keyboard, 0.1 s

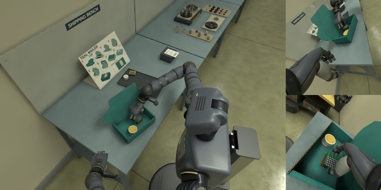R -44 1110 705, 1 100 0, -73 0 -68, 47, tips 15 14 124, 24 75 125, 6 77 125, -10 43 56, -22 42 51. L -215 1019 356, -10 98 17, -3 17 -99, 40, tips 14 -19 124, 21 -74 126, 4 -74 125, -13 -75 121, -27 -77 109. Base. Camera 1152, -1 77 63, 100 1 0

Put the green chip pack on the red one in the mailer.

R> f4 x15 thumb 0 -5 1 index 0 3 1 middle 0 3 1 L> x1
